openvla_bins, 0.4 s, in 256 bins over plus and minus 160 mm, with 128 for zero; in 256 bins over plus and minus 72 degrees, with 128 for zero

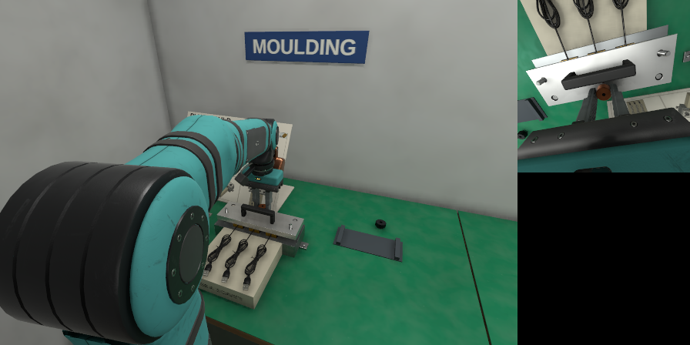R 11 99 844, 3 87 48, -91 -17 37, 25. Base. Camera 1382, -3 -88 -48

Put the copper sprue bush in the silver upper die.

128 133 131 128 128 128 0 128 128 128
